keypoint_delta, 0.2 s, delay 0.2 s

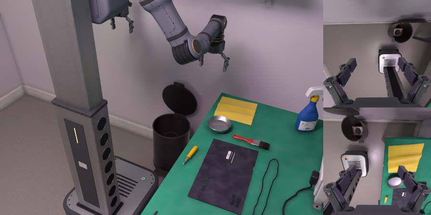R 240 788 1332, -1 100 0, 88 1 -47, 106. L -230 763 1712, 0 100 0, 88 0 -47, 106. Camera 1706, 0 61 79, 100 1 0

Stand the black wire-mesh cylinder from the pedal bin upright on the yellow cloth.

R443517594501500499501499499 L500500500500500499500500499
